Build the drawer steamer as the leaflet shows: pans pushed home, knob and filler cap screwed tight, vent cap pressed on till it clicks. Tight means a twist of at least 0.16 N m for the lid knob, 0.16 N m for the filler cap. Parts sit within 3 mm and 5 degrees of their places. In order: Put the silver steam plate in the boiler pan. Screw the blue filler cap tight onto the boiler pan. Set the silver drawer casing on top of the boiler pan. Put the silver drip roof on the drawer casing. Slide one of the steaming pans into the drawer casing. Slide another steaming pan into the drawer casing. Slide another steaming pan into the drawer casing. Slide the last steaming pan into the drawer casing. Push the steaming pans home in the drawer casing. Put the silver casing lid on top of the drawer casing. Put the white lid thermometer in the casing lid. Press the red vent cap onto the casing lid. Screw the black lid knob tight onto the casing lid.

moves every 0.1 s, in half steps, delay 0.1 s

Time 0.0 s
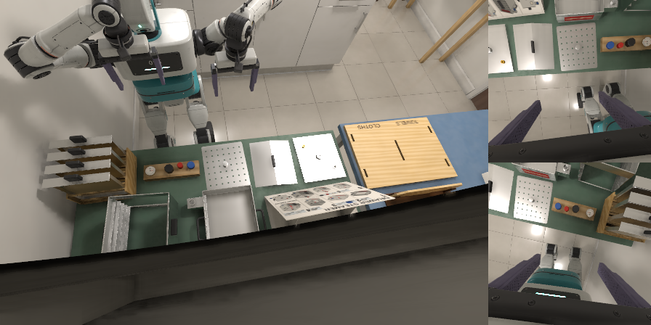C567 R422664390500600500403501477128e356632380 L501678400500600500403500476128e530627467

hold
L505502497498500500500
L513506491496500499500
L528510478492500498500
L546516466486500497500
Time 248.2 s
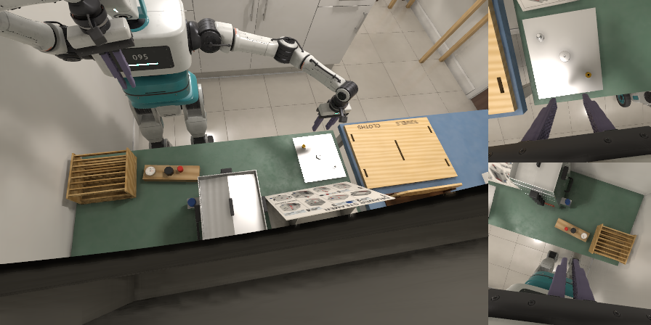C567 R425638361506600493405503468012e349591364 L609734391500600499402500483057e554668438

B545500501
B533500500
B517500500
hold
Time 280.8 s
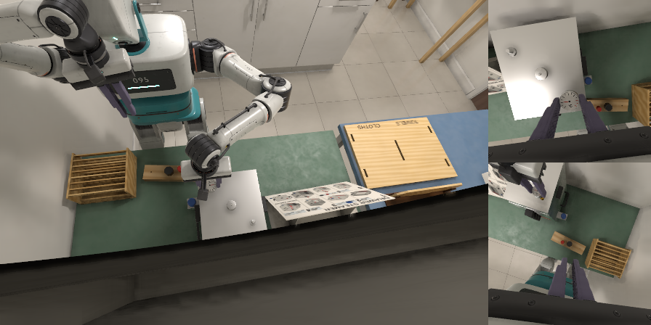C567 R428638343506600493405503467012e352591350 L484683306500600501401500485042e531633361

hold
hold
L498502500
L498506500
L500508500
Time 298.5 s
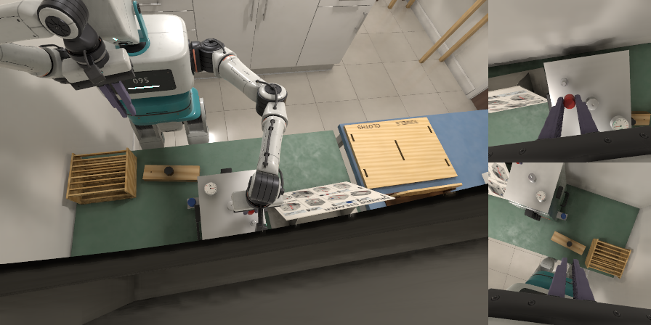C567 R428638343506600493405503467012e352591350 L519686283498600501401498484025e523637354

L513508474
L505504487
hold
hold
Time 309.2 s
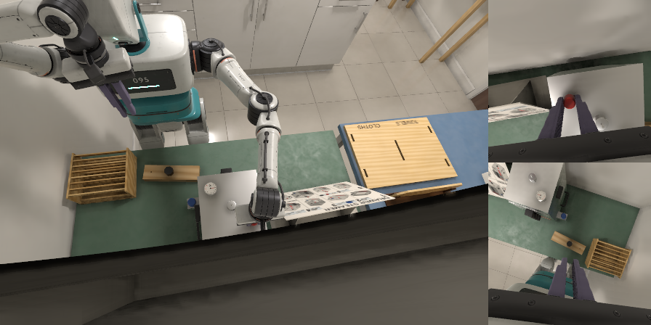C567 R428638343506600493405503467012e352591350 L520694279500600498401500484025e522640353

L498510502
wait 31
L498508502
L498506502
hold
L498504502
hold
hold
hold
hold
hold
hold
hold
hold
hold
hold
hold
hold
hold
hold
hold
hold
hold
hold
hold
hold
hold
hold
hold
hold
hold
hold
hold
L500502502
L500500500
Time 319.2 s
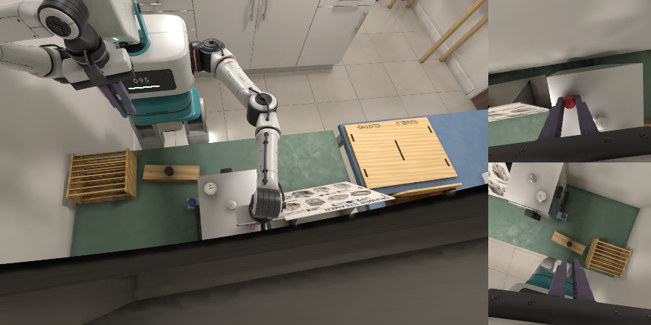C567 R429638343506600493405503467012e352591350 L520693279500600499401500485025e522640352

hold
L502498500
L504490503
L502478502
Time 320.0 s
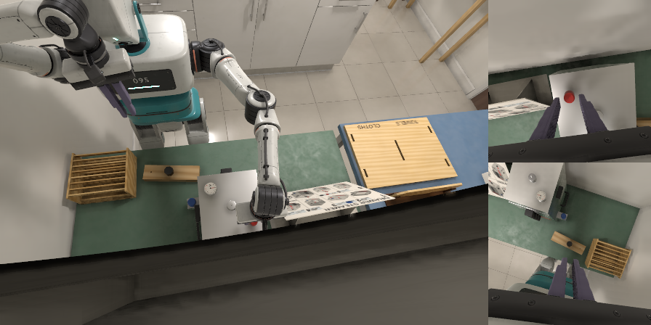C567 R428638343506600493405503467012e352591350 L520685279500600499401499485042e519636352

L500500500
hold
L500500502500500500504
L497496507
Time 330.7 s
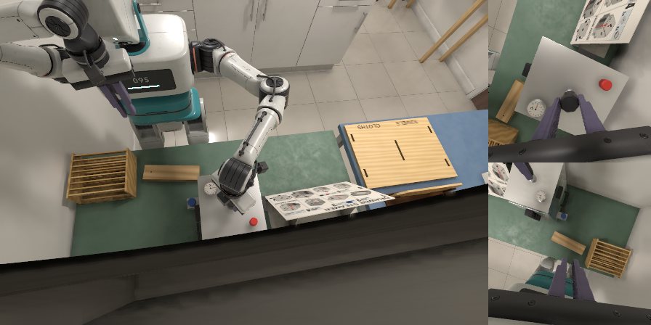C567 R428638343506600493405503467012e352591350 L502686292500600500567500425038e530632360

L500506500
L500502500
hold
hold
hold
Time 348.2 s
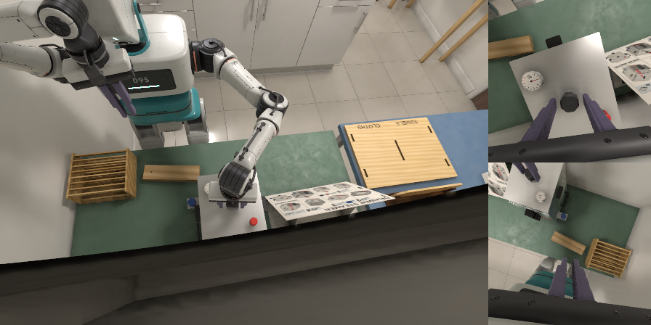C567 R428638343506600493405503467012e352591350 L502691292500600500600500501058e530645358

L500500500500464500500
L500500500500446500500
L500500500500440500500
L500500500500440500500
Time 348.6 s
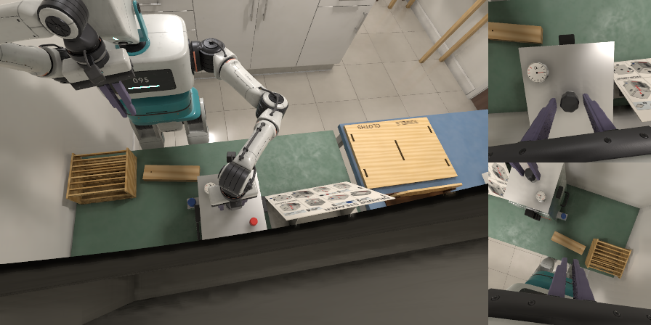C567 R428638343506600493405503467012e352591350 L502691292500600500594500535058e530646358

L500500500500440500500
L500500500500440500500
L500500498500442500500
L500500500500442500500
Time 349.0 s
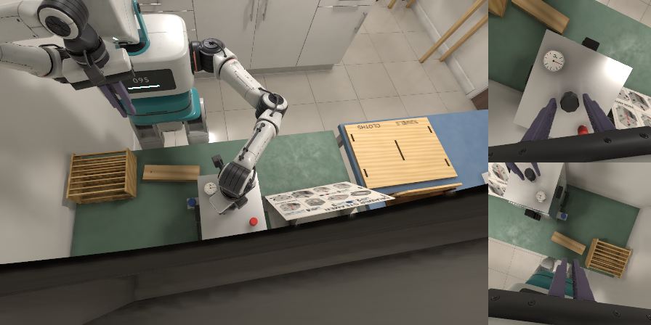C567 R428638343506600493405503467012e352591350 L502690292500600500568500573058e530647358

L500502500500440500500
L500502500500440500500
L498500500500440500500
L500498500500440500500
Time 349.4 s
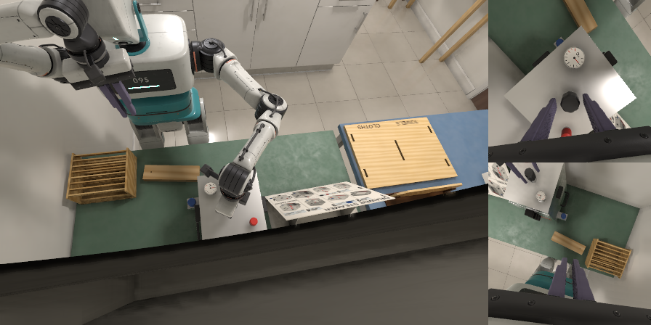C567 R428638343506600493405503467012e352591350 L502691292500600500522500597058e530647357

L500500500500440500500
L500500500502440500500
L500500500502442500500
L502500500500442500500
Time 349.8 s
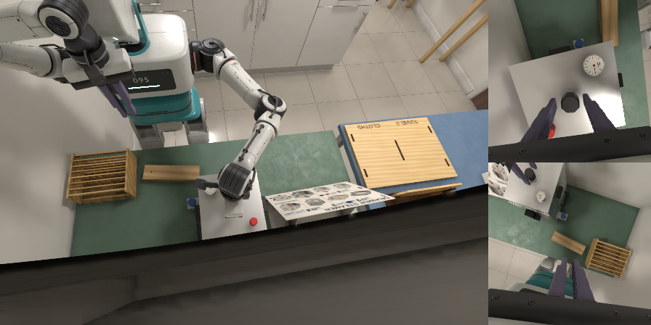C567 R428638343506600493405503467012e352591350 L502691292500600501482499598058e529648357

L502500502500440500500
L500500502500440500500
L500500500500440500500
L500500500500440500500
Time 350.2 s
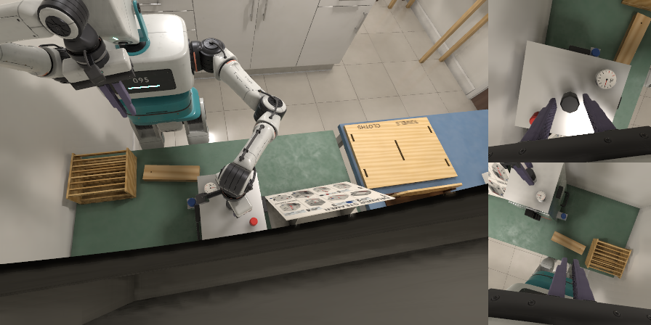C567 R428638343506600493405503467012e352591350 L502691292499600500440500580058e529649357

L500500500500440500500
L498500500500440500500
L498500500500440500500
L500500500500442500500
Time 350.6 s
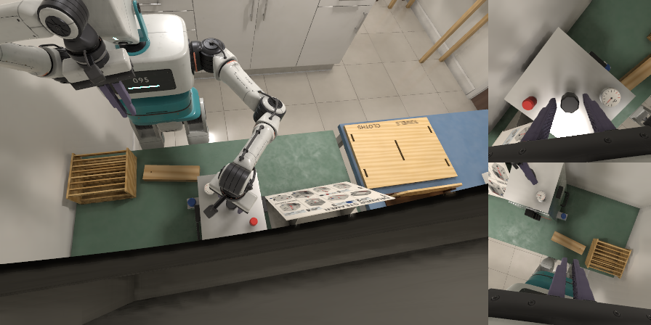C567 R428638343506600493405503467012e352591350 L502691292500600500410500544058e529650357

L500500500500442500500
L500500500500440500500
L500502500500452500500
L500502500500476500500
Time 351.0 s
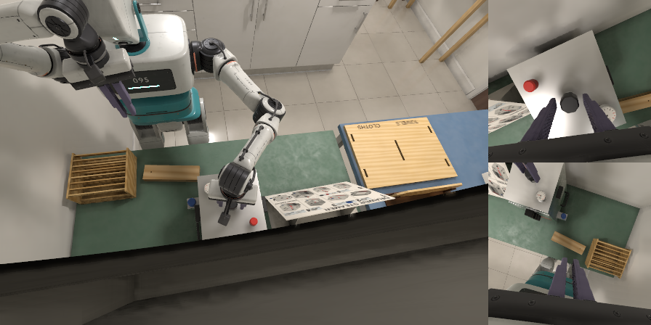C567 R428638343506600493405503467012e352591350 L502691292500600500400500501058e529651356

L500500500
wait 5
L500500500500500500492
hold
hold
hold
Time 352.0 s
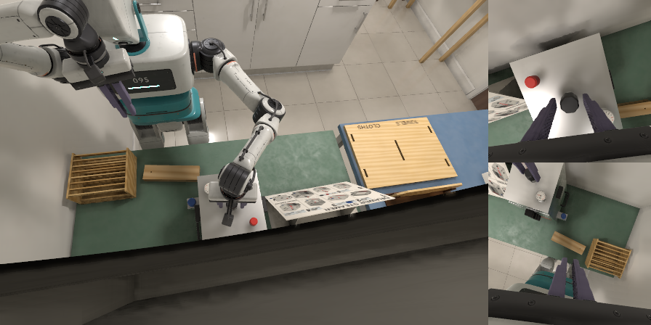C567 R428638343506600493405503467012e352591350 L502691292500600499400500500058e529651356

hold
L500500500500500500492
hold
L500500500500500500492
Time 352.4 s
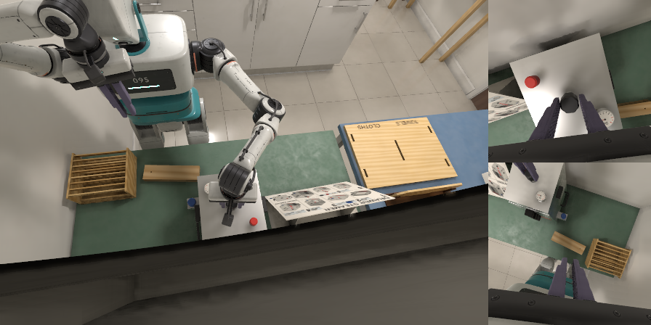C567 R428638343506600493405503467012e352591350 L502691292500600499400500500042e529651356

hold
L500500500500500500492
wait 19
L500500500500506500500
L500500500500518500500
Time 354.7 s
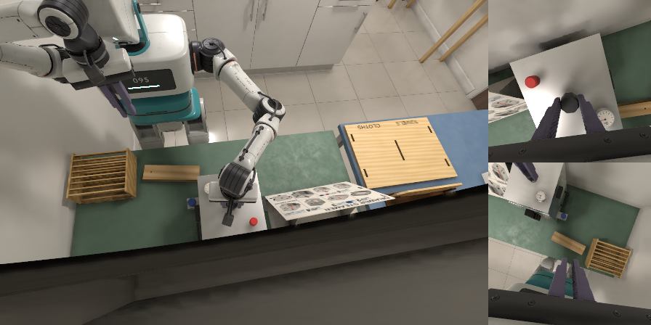C567 R428638343506600493405503467012e352591350 L502691292500600499400500501039e529651356

L500500500500528500500
L500500500500530500500
L500500500500530500500
L500500500500530500500
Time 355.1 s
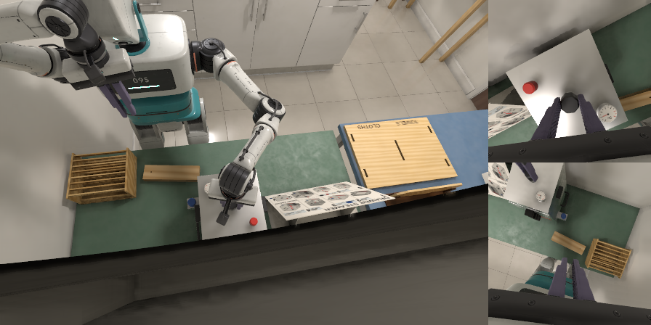C567 R428638343506600493405503467012e352591350 L502691292500600500402500521039e529651356

L500500500500530500500
L500500500500530500500
L500500500500530500500
L500500500500530500500
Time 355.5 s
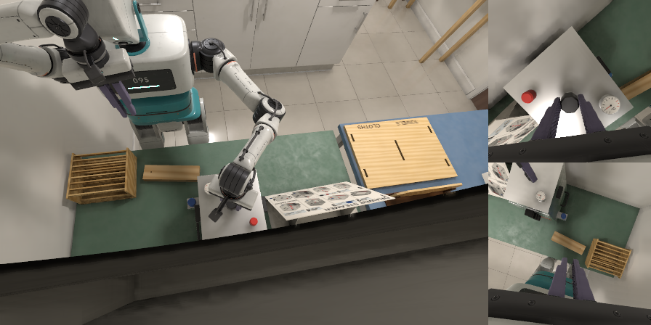C567 R428638343506600493405503467012e352591350 L502691292499600500411500546039e529651356

L500500500500530500500
L500500500500528500500
L500500500500528500500
L500500500500530500500
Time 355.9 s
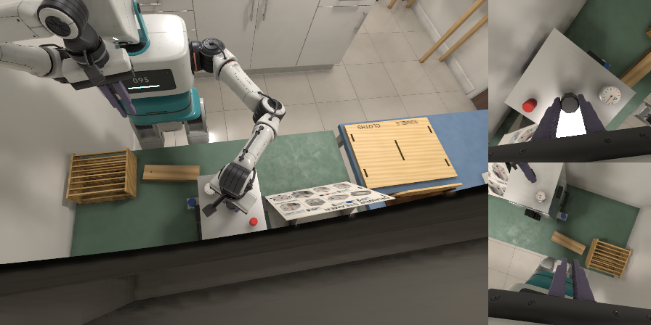C567 R428638343506600493405503467012e352591350 L502691292499600500422500563039e529651356

L502500500500530500500
L502500500500530500500
L500500500500530500500
L500500500500530500500
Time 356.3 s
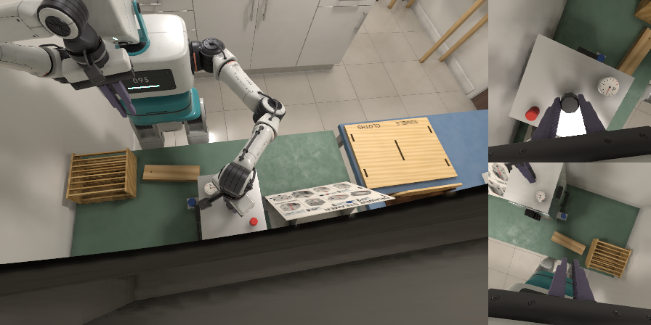C567 R428638343506600493405503467012e352591350 L502691292499600500439500579039e529651356

L500500500500524500500
hold
hold
L500500500500504500500
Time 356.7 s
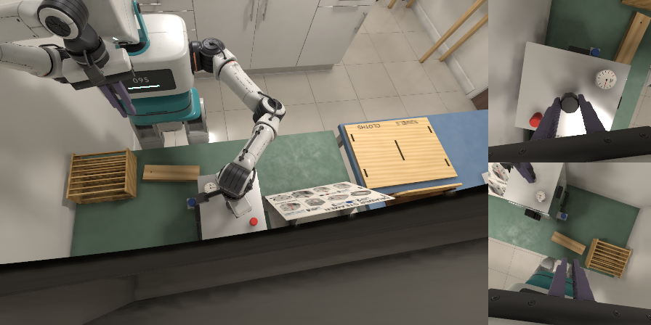C567 R428638343506600493405503467012e352591350 L502691292499600500450500587039e529651356

L500500500500526500500
L500500500500552500500
L500500500500564500500
L500500500500566500500
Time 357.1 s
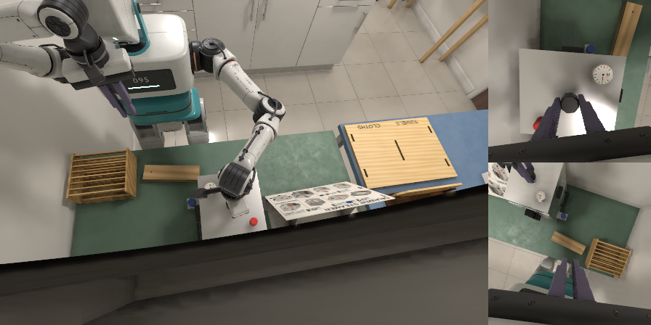C567 R428638343506600493405503467012e352591350 L502691292499600500481500598039e529651356

L502500500500566500500
L502500500500566500500
L500500500500566500500
L500500500500566500500
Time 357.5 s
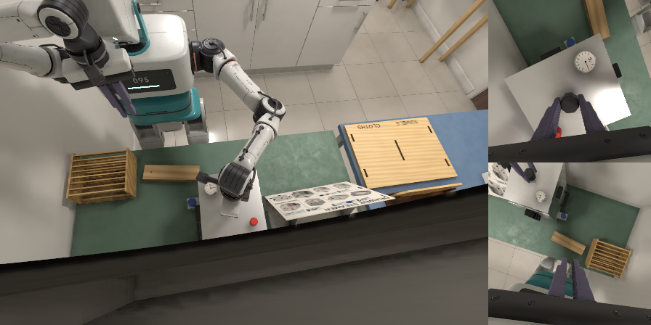C567 R428638343506600493405503467012e352591350 L502691292500600500526500597039e529651357

L500500500500566500500
L500500500500566500500
L500500498500566500500
L500500498500566500500
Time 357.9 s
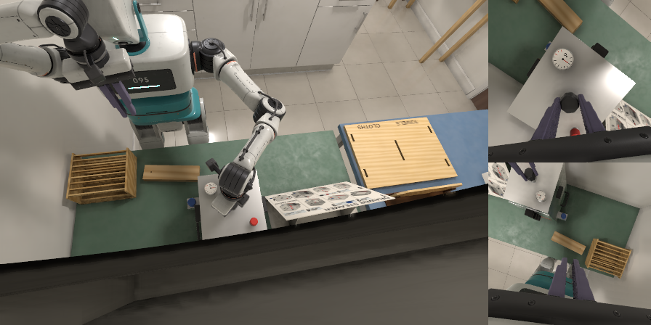C567 R428638343506600493405503467012e352591350 L502691292500600501570500571039e529650357

L500500500498566500500
L500500500498566500500
L500500500500562500500
L500500500500540500500
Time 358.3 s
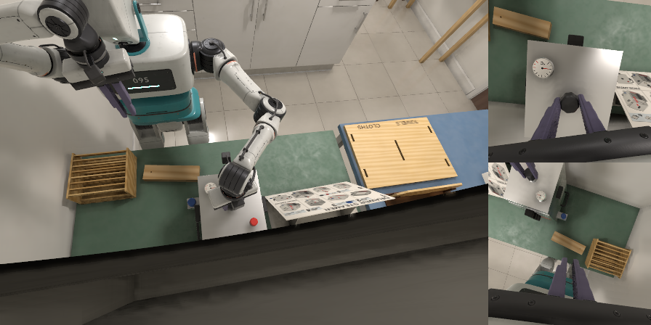C567 R428638343506600493405503467012e352591350 L502691292500600500596500528039e530650357

hold
hold
L500500500500500500520
hold
hold
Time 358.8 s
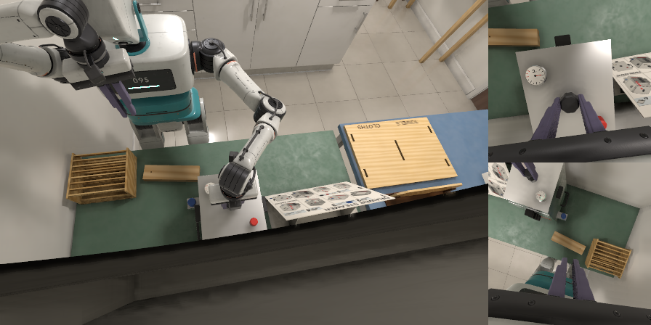C567 R428638343506600493405503467012e352591350 L502691292500600500599500517039e530650357

hold
hold
hold
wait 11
L500500500500488500500
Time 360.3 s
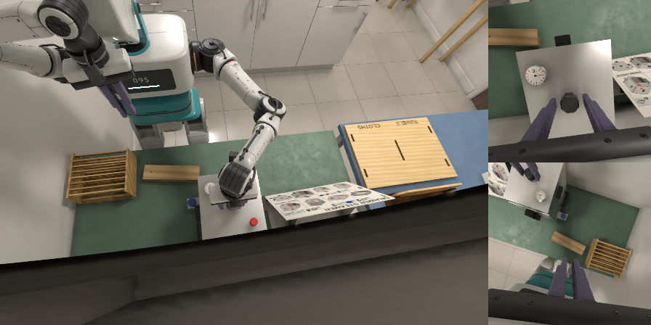C567 R428638343506600493405503467012e352591350 L502691292500600500599500517059e530650357

L500500500500464500500
L500500500500446500500
L500500500500440500500
L500500500500440500500
